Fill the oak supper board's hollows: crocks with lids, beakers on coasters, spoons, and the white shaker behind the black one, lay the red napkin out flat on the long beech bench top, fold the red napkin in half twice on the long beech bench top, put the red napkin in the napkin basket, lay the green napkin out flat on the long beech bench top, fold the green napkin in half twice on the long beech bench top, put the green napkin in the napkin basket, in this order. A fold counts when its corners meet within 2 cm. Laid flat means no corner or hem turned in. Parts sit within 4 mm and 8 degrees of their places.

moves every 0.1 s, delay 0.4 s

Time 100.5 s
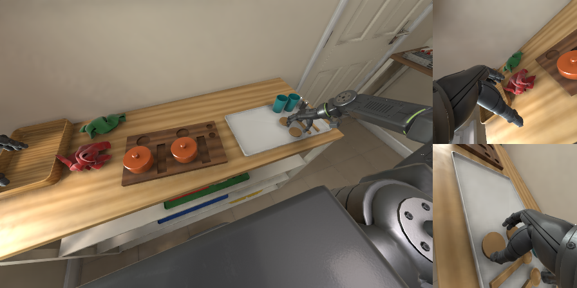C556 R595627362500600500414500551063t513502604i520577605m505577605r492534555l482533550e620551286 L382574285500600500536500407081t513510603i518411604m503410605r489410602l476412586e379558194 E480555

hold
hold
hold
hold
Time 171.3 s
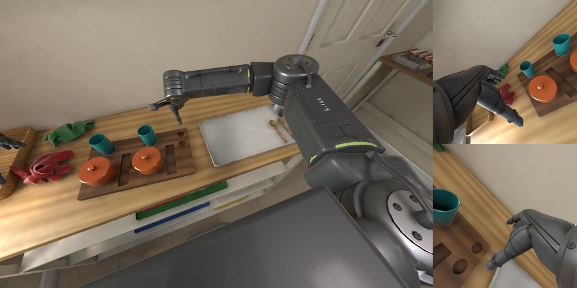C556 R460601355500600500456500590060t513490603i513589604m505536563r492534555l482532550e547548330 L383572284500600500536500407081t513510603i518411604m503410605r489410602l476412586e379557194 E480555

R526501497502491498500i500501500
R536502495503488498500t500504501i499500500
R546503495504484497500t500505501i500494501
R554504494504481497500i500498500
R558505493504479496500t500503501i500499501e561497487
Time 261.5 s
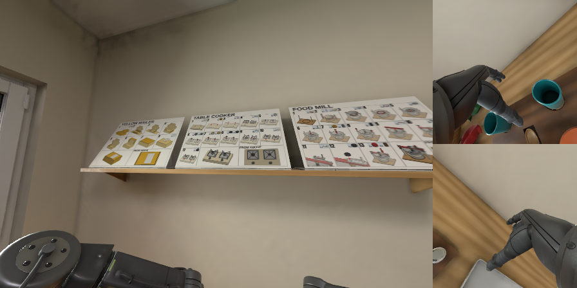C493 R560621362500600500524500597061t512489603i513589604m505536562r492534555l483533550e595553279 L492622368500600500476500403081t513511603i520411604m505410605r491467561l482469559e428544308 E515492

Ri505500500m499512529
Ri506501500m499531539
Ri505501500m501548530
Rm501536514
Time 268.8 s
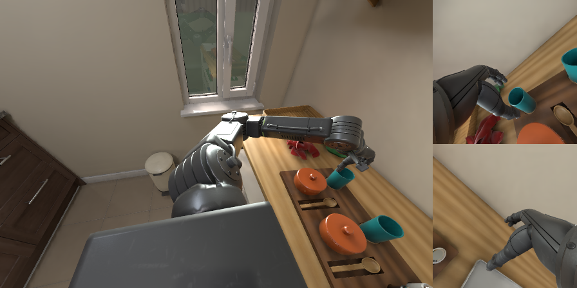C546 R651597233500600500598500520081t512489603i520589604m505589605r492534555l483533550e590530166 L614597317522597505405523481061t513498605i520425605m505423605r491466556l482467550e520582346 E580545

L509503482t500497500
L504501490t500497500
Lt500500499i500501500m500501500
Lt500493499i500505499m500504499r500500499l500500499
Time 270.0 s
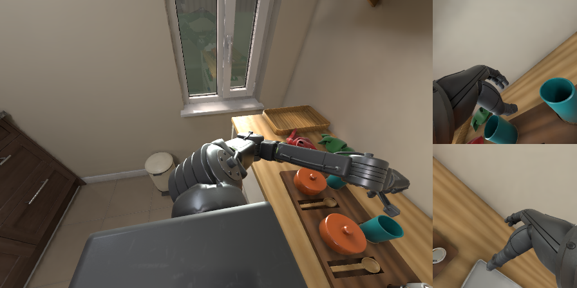C546 R651597234500600500598500520081t512489603i520589604m505589605r492534555l483533550e590530167 L624601301537593507409537481044t513489605i520433605m505432605r492466556l483467550e529591338 E580545

B493540501
B492546501
B491552500
B491557500
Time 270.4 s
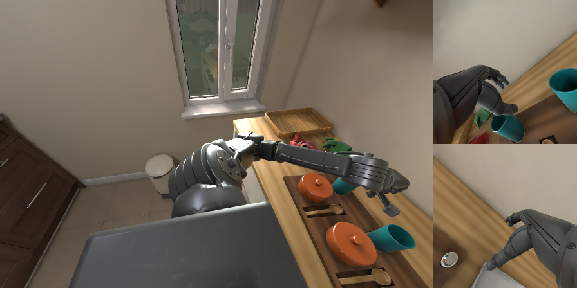C546 R651597234500600500598500520081t512489603i520589604m505589605r492534555l483533550e590530167 L624601301537593507409537481044t513489605i520433605m505432605r491466556l483467550e529591338 E580545

B490561501
B489564501
B489566500
L498499500 B489568500
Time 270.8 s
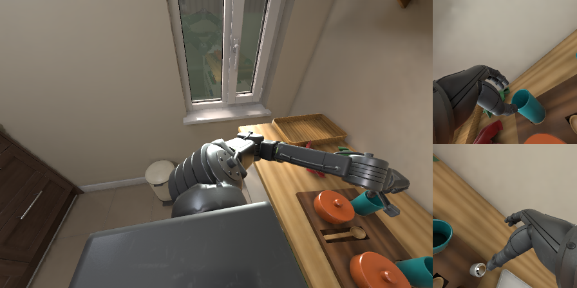C546 R651597234500600500598500520081t512489603i520589604m505589605r492534555l483533550e590530167 L624601301537593507409537481044t513489605i520433605m505432605r491466556l483467550e529591338 E580545

B489569501
B489568501
B489567500
B489565500
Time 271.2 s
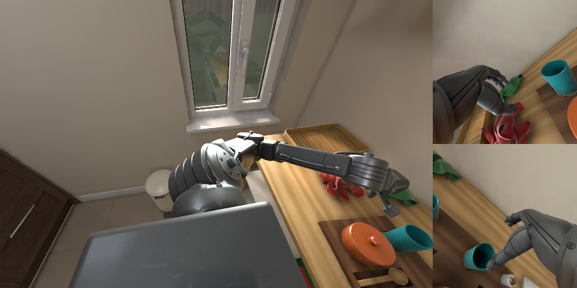C546 R651597233500600500598500520081t512489603i520589604m505589605r492534555l483533550e590530166 L624601301537593507409537481044t513489605i520433605m505432605r491466556l483467550e529591337 E580545

B489562500
B490557501
B491553501
B492548501
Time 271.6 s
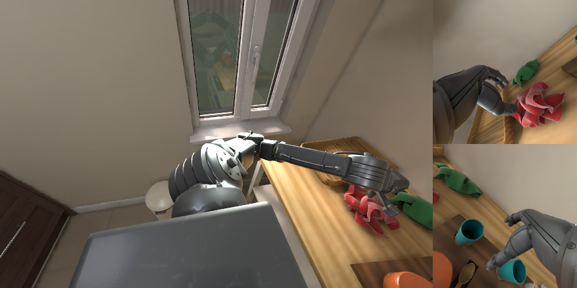C546 R651597233500600500598500520081t512489603i520589604m505589605r492534555l483533550e590530166 L624601301537593507409537481044t513489605i520433605m505432605r491466556l483467550e529591337 E580545

B493542500
B495535500
B496528500
B497521500
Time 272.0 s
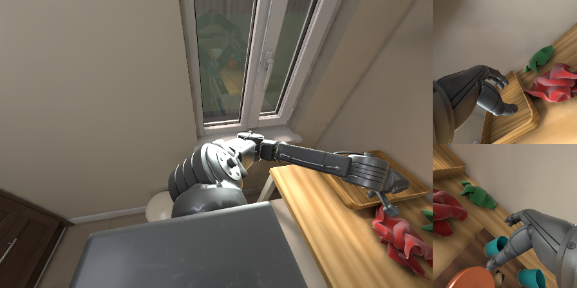C546 R651597233500600500598500520081t512489603i520589604m505589605r492534555l483533550e590530166 L625601301537593507409537481044t513489605i520433605m505432605r491466556l483467550e529591337 E580545

B498513500
hold
hold
hold
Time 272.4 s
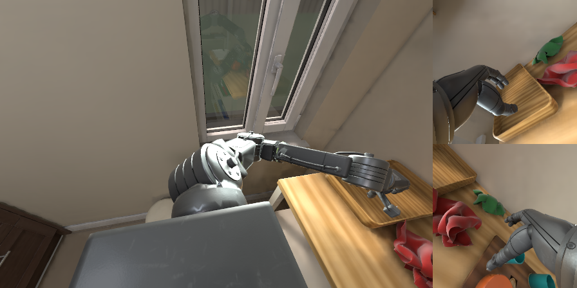C546 R651597233500600500598500520081t512489603i520589604m505589605r492534555l483533550e590530165 L625601300537593507409537481044t513489605i520433605m505432605r491466556l483467550e529591336 E580545

E493500
E474499
E444498
E411497
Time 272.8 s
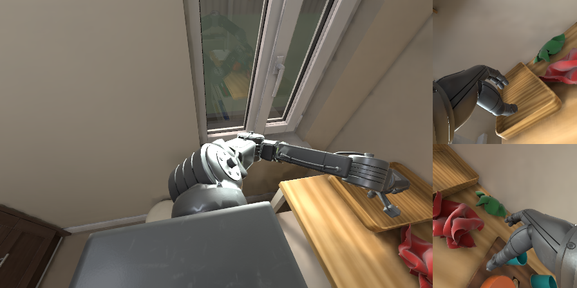C546 R651597233500600500598500520081t512489603i520589604m505589605r492534555l483533550e590530166 L624601301537593507409537481044t513489605i520433605m505432605r491466556l483467550e529591337 E580545

E381495
E359494
E346494
E344494
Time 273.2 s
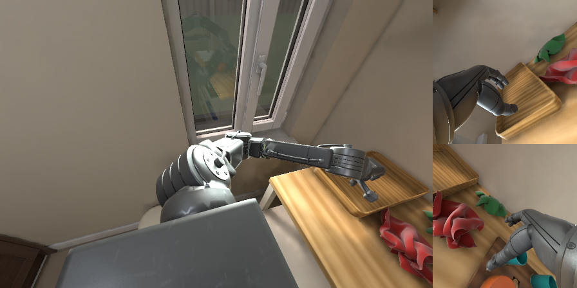C546 R647597261500600500593500538081t512489603i520589604m505589605r492534555l483533550e600530183 L609601322535593514414537465044t513489605i520433605m505432605r491466556l483467550e508591340 E569545

E354495
E374495
E402496
E437497
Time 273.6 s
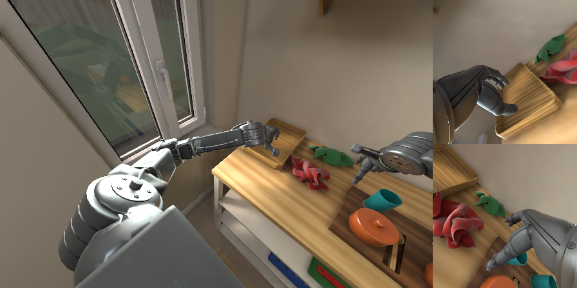C545 R600598338500600500553500585081t512489603i520589604m505589605r492534555l483533550e607530248 L533601365520593531451537421044t513489605i520433605m505432605r491466556l483467550e441592321 E534543

hold
hold
hold
hold
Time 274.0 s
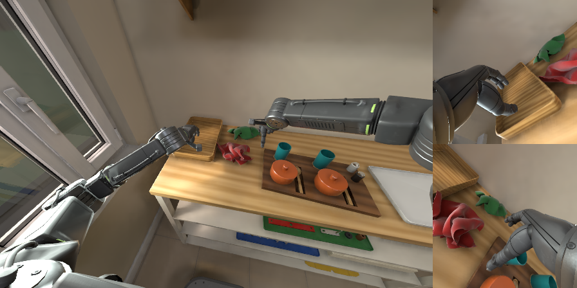C543 R539598370500600500509500600081t512489603i520589604m505589605r492534555l483533550e586531293 L467602364504593537492537408044t513489605i520433605m505432605r491466556l483467550e405592282 E507542

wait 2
L500504499498500500500t500499500m500501500
L500510500495500500500t500498500i500502500m500502500
L499519501491500501500t500494500l500500499
L499527503488501501500t500498500m500502500l499500500
L499533504485501502500t500495499i500503500m500502500
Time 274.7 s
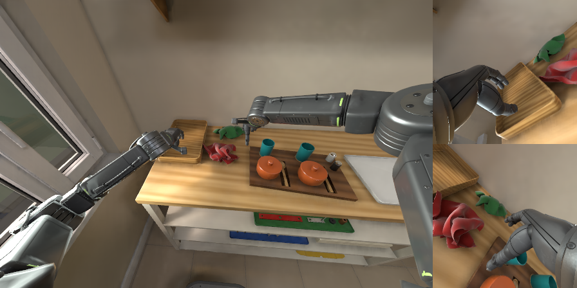C543 R533598372500600500504500600081t512489603i520589604m505589605r492534555l483533550e583531296 L461602362502593537496537407044t513489605i520433605m505432605r491466556l483467550e402592278 E504542

L499537504484501502500t500489498i499506499m500506499r500500498l500499498
L499538503485500501500t500499500i500501500m500501500r501500500l501500500
L499540502488500501500i500500501r500500501
L499541501492500501500t500505501i500499501m500499501
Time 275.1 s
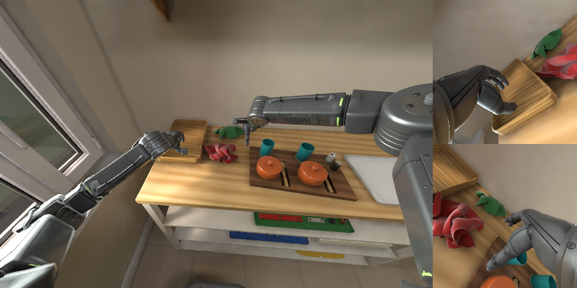C543 R533598372500600500504500600081t512489603i520589604m505589605r492534555l483533550e583531296 L460608362502596528496528404038t513486605i520434605m505435605r491467555l482467550e404593279 E504542

L499540501
L498533501
L498526500t500501500
L499516500
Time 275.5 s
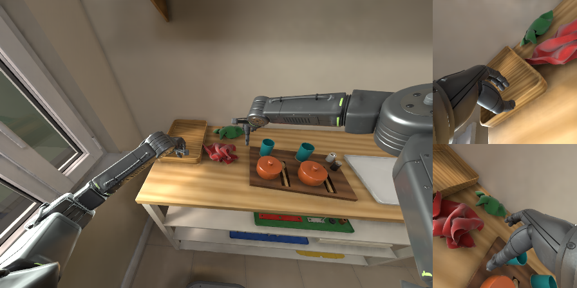C543 R533598372500600500504500600081t512489603i520589604m505589605r492534555l483533550e583531296 L460621363501599513495513401033t513483604i520437606m505437605r492467555l482467550e407595280 E504542

L500508499
hold
hold
hold
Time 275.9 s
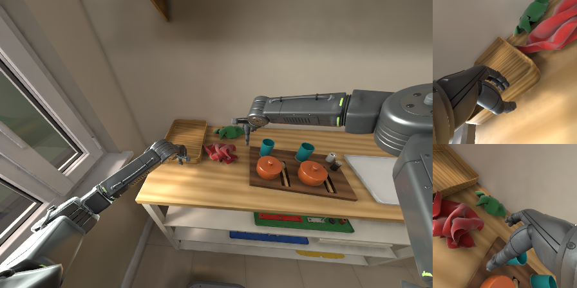C543 R533598372500600500504500600081t512489603i520589604m505589605r492534555l483533550e583531296 L459631364500599510495510401035t513484605i520437606m505437606r491467556l482467550e408598279 E504542

hold
hold
L500499499
L499499500
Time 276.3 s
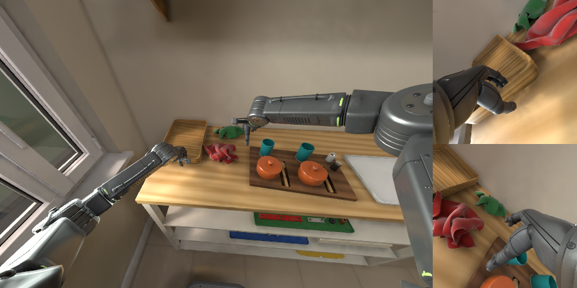C543 R533598372500600500504500600081t512489603i520589604m505589605r492534555l483533550e583531296 L459633364500599510495510401035t513484605i520437606m505437606r491467556l482467550e408598278 E504542

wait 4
Lt500495500i500507500m500506500
hold
Lt500495500i500507500m500506500
Lt500495500i500507500m500506500
Lt500496500i500507500m500506500
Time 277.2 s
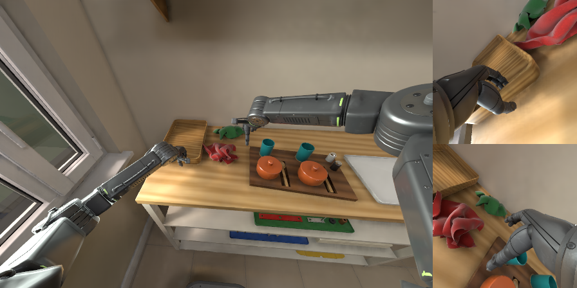C543 R533598372500600500504500600081t512489603i520589604m505589605r492534555l483533550e583531296 L459633364500599510495510401032t513484605i520439606m505438606r491467556l482467550e408598278 E504542

Lt500495500i500507500m500506500
Lt500495500i500507500m500506500
Lt500495500i500507500m500506500
Lt500495500i500506499m500506500
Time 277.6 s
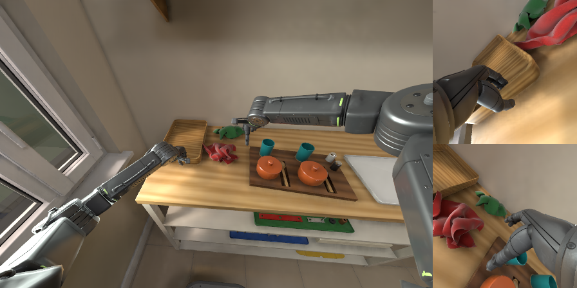C543 R533598372500600500504500600081t512489603i520589604m505589605r492534555l483533550e583531296 L459633364500599510495510401017t513477605i520448606m505447606r491467556l482467550e408598278 E504542

Lt500495500i500504499m500506499
Lt500495500
Lt500494498i499505498m500503498r500500499
Lt501484494i497510496m499507496r500500498l500500498
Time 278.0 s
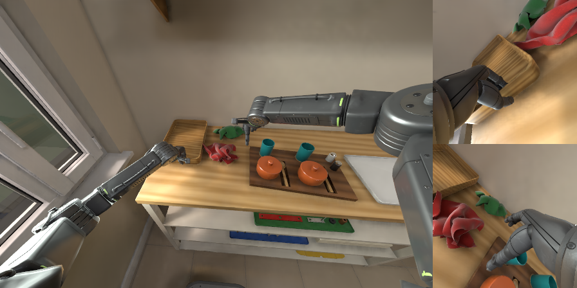C543 R533598372500600500504500600081t512489603i520589604m505589605r492534555l483533550e583531296 L459633364500599510495510401004t513471605i520455606m505454606r491467556l482467550e408598278 E504542

Lt503476488i496514494m499512493r500500497
Lt503474487i495515493m499512493l501500498
Li495515493m500513493r500500498l501499498
Lm501512493r500500498
Li494515493r500500498l500500498
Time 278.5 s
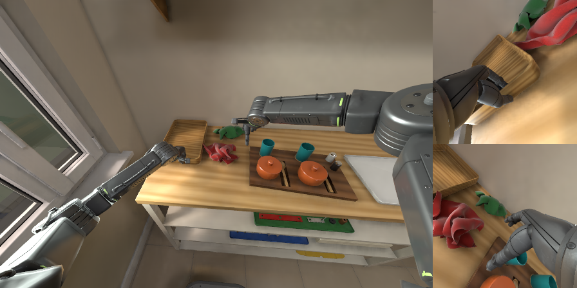C543 R533598372500600500504500600081t512489603i520589604m505589605r492534555l483533550e583531296 L459633364500599510495510401000t513469605i520457606m505456605r491467554l482467549e408598278 E504542

Lr500500498l500500498
hold
Lr500500498l500499498
hold
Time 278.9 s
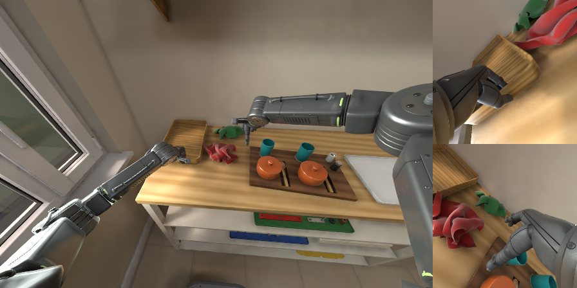C543 R533598372500600500504500600081t512489603i520589604m505589605r492534555l483533550e583531296 L459633364500599510495510401000t513469604i519457606m506457605r492467552l483467547e408598278 E504542

hold
L500498498r500499499l500499499
L499498497
L498498496500501500500
L497499495500502500500
L496499495r500499499
L496498495500502500500
L496498495
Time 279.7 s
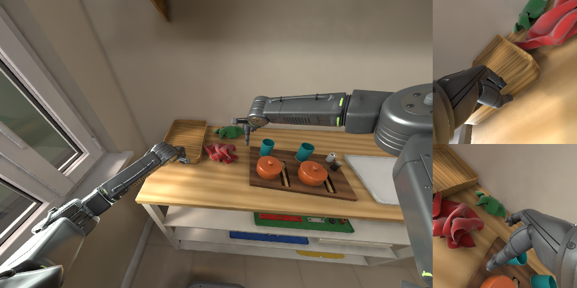C543 R533598372500600500504500600081t512489603i520589604m505589605r492534555l483533550e583531296 L459633364500599510495510401000t513469604i520457606m506457605r492466548l482465543e408598278 E504542

L496498495500502500500
L497499495
hold
hold
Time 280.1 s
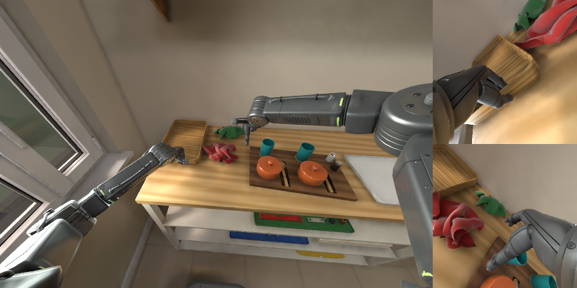C543 R533598372500600500504500600081t512489603i520589604m505589605r492534555l483533550e583531296 L457633363501599510493510401000t513469604i520457606m506457605r492465547l482465543e406598277 E504542

hold
hold
L498498499500501500500
L494498498500502500500
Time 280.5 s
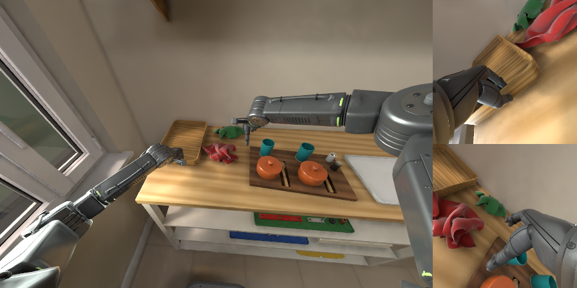C543 R533598372500600500504500600081t512489603i520589604m505589605r492534555l483533550e583531296 L456633362501599510491510401000t513469604i520457606m506457605r492465547l482465543e405597276 E504542

L489498497500504500500
L485498497500506500500e486490495
L482498497500507500500
L479498497500507500500
L478499497500508500500
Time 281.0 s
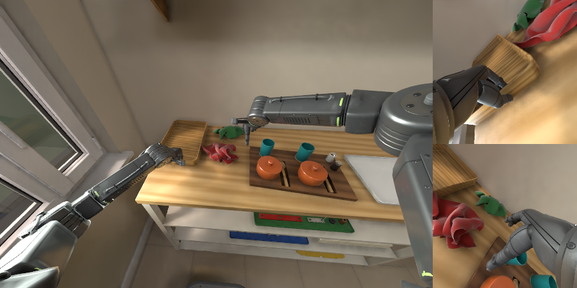C543 R533598372500600500504500600081t512489603i520589604m505589605r492534555l483533550e583531296 L455632361501599510490510401000t513469604i520457606m506457605r492465547l482465543e404597275 E504542

L478499498500508500500
L477498499500509500500
L477498499500509500500
L477498499500509500500
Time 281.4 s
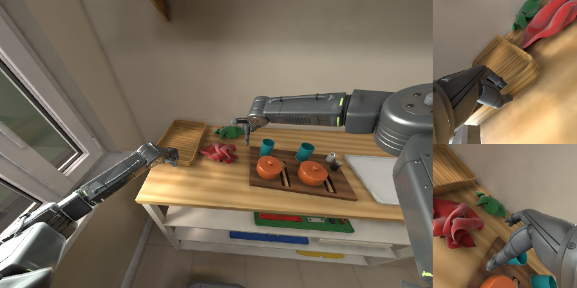C543 R533598372500600500504500600081t512489603i520589604m505589605r492534555l483533550e583531296 L449632361502599510482510402000t513469604i520457606m506457605r492465547l482465543e398593273 E504542

L477499499501509500500
L477499499501508500500
L477499499500508500500
L478499500500508500500
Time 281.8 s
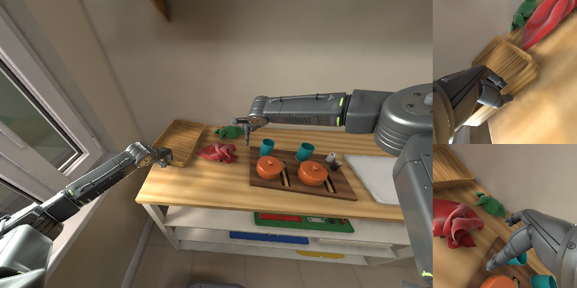C543 R533598372500600500504500600081t512489603i520589604m505589605r492534555l483533550e583531296 L442632360503599510473510404000t513469604i520457606m506457605r492465547l482465543e394589270 E504542

L479498501500508500500
L483498501500507500500
L487498500500505500500
L492498499
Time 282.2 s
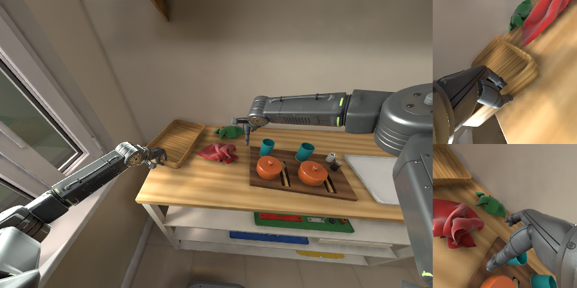C543 R533598372500600500504500600081t512489603i520589604m505589605r492534555l483533550e583531296 L435632360504599510464510407000t513469604i520457606m506457605r492465547l482465543e391586268 E504542

L496498499
hold
hold
hold
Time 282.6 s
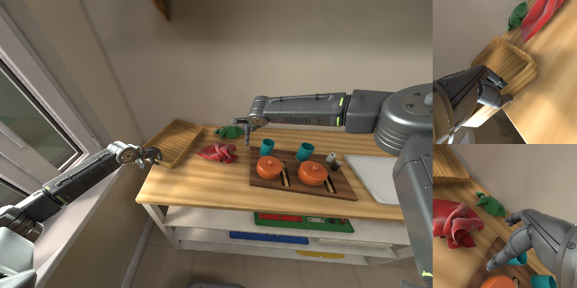C543 R533598372500600500504500600081t512489603i520589604m505589605r492534555l483533550e583531296 L430632361505599509459510410000t514469604i520457606m506457605r492465547l482465543e389584267 E504542

Lt502480491i497511495m498509495r500499500
Lt501493498i499504499m499503499
Lt500501500i500499500m501500500r500501500
Lt500501500m501499500r500501500
Lt500501499i500498500m501498499
Lt500501500i500497500m500497500
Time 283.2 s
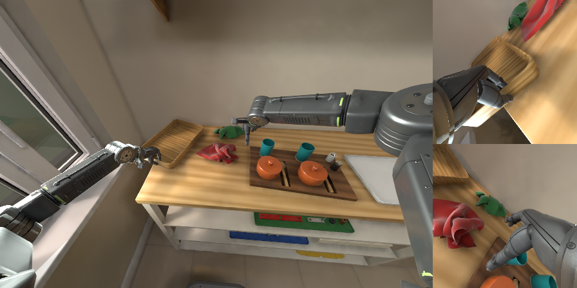C543 R533598372500600500504500600081t512489603i520589604m505589605r492534555l483533550e583531296 L429632361505599509458510410000t514469604i521457606m505457605r492465547l482465543e389584267 E504542

Lt500504500i500492500m500493500r500500501l500500501
Lt499510500i499484498m500488500l500501503
Lt499511500i500482498m499487500r500501505
Lt499506500i500488499r500501504l501502503
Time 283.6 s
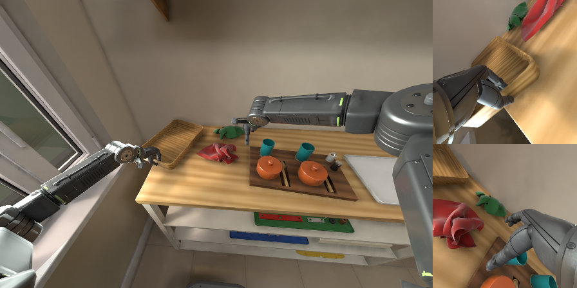C543 R533598372500600500504500600081t512489603i520589604m505589605r492534555l483533550e583531296 L429632361505599509458510410004t514473604i520457606m507455605r492465548l482465543e389584267 E504542

Li500496501m499495500l501501503
Lr500500502l501501502
Lt500499500
Lr500500502l500500502
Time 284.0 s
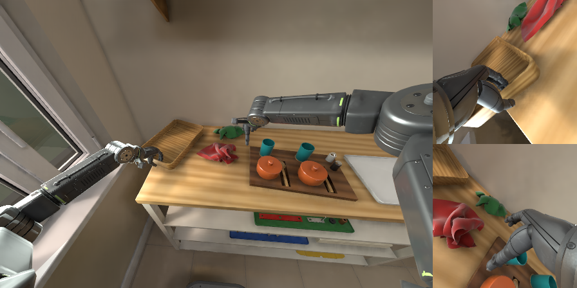C543 R533598372500600500504500600081t512489603i520589604m505589605r492534555l483533550e583531296 L429632361505599509458510410028t513482605i520441605m506442605r492466551l482466546e389584267 E504542

hold
Lr500500502
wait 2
L501493499t500501500
L502485499t500502500i500498500m500498500
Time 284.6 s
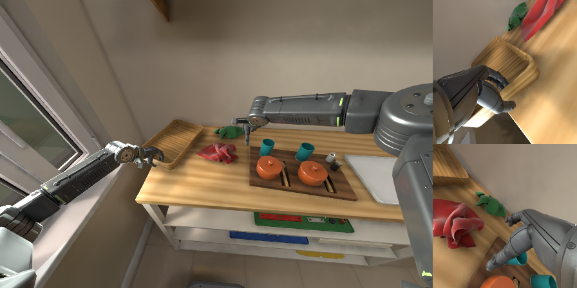C543 R533598372500600500504500600081t512489603i520589604m505589605r492534555l483533550e583531296 L429632361505599509458510410030t512482605i520439606m505439605r492466555l482467550e389584267 E504542

L502473499
L505464499t500502500i500498500m500498500
L515464503500497500500t500502500
L527470507499493500500i500498500m500498500
L539480511499489501500m500499500
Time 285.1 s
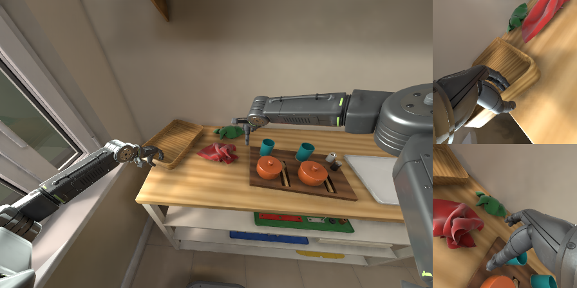C543 R533598372500600500504500600081t512489603i520589604m505589605r492534555l483533550e583531296 L429629361504599509458510410033t512483605i520438606m505438605r492466556l482467550e389583267 E504542

L546488514499487501500t500501500m500499500
L550493515499486501500
L552494516499486501500t500502500i500499500m500499500e537511535
L552494516499486501500
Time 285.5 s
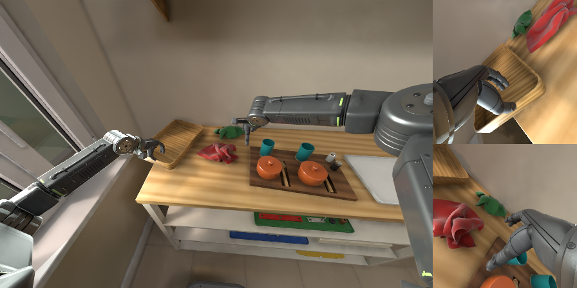C543 R533598372500600500504500600081t512489603i520589604m505589605r492534555l483533550e583531296 L436619363504600509463509407036t512485605i520436606m505436605r492466556l482467550e391582271 E504542

L552495516499486501500m500499500
L552498516499486501500m500499500
L552502516498485500500
L550508517498486500500
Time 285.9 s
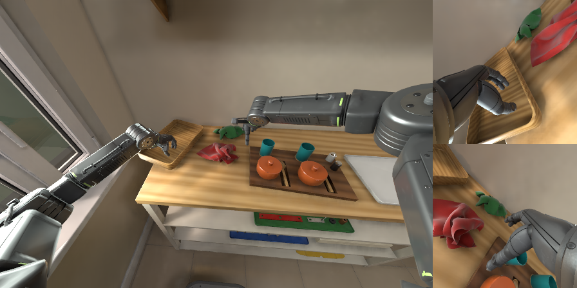C543 R533598372500600500504500600081t512489603i520589604m505589605r492534555l483533550e583531296 L451618368502600507478507403039t512486605i520435606m505435605r492466556l482467550e401586281 E504542

L547513517498488500500
L543519517497490501500
L540522517497491501500
L533521514497492500500
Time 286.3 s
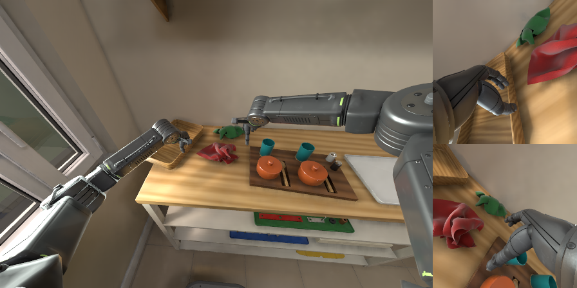C543 R533598372500600500504500600081t512489603i520589604m505589605r492534555l483533550e583531296 L466618374501600505493505400040t512487605i520435606m506434605r492466556l482467550e416588291 E504542

L525517511498494500500
L515510506
hold
hold
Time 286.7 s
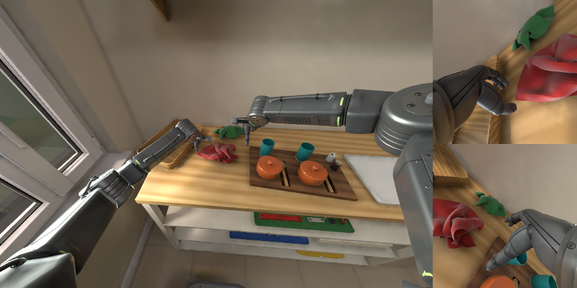C543 R532598371500600500504500600081t512489603i520589604m505589605r492534555l483533550e583531296 L479624380500600501504501400040t512487605i520435606m506434605r492466556l482467550e431589298 E504542

hold
hold
hold
hold
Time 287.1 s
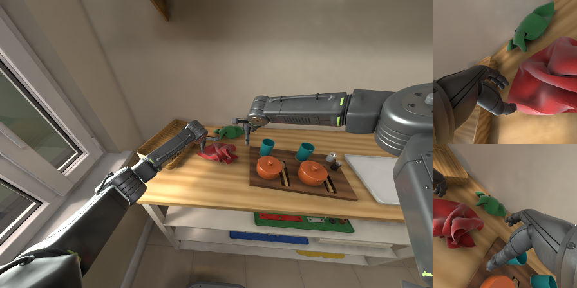C543 R532598371500600500504500600081t512489603i520589604m505589605r492534555l483533550e583531296 L483627382500600500507500400040t512487605i520435606m506434605r492466556l482467550e436589299 E504542

hold
L499500499
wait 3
L500503498
L500507498
L501512499
L501515499
L502515499
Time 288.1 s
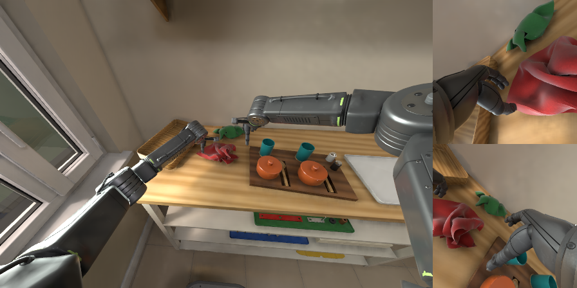C543 R532598371500600500504500600081t512489603i520589604m505589605r492534555l483533550e583531296 L482627382500600500507500400040t512487605i520435606m506434605r492466556l482467550e436589299 E504542

L501514499
hold
L500505498
hold
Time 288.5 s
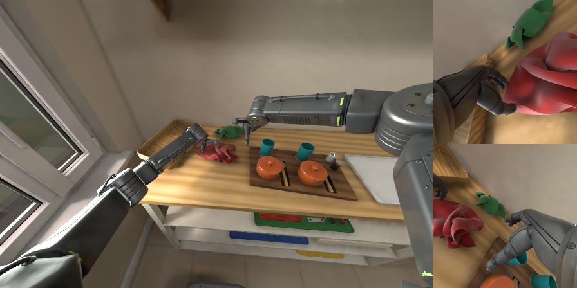C543 R532598371500600500504500600081t512489603i520589604m505589605r492534555l483533550e583531296 L483632382500600500507500400040t512487605i520435606m506434605r492466556l482467550e437591298 E504542

L500500498500499500500
hold
hold
hold
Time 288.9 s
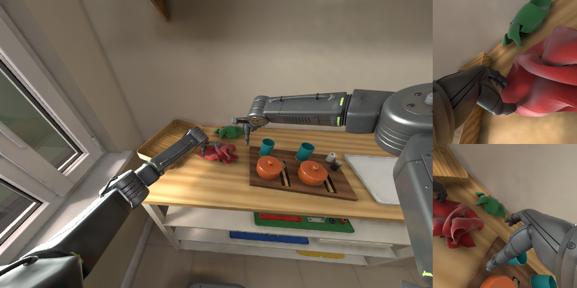C543 R532598371500600500504500600081t512489603i520589604m505589605r492534555l483533550e583531296 L483634382500600500507500400040t512487605i520435606m506434605r492466556l482467550e438592298 E504542

L500501499
L500502499
L500503499
L500503499t501498500i500502500m500503500
L500504499t501495500i500503500m500502500
L500504499t501487498i500507499m500506499r500500498l500500498
